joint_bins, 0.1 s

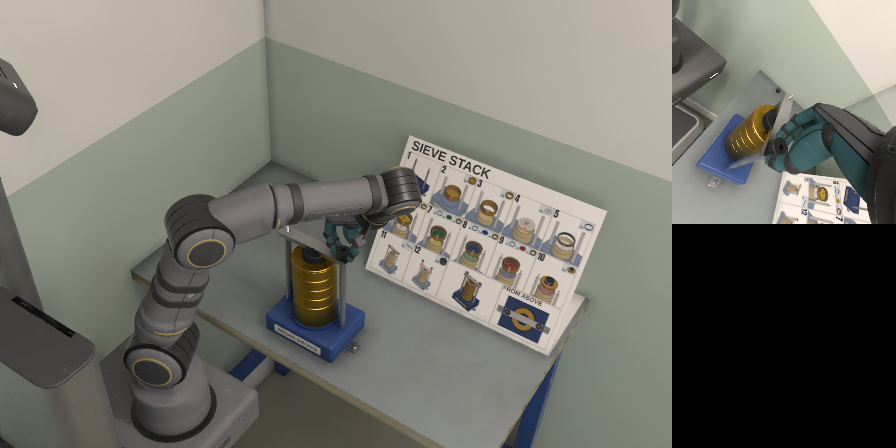R joints 65 12 30 87 28 97 -114, 373 -144 242, 0 0 -100, 20 98 0, 23, tips 13 21 104, 17 56 105, 4 56 106. Torso joints 427. Base. Camera -506 -713 1207, 63 42 -65, 56 -83 1

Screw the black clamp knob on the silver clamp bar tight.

134 110 122 147 143 107 151 14 129 137 124 128 122 126 128 125 127 128 128 128 128
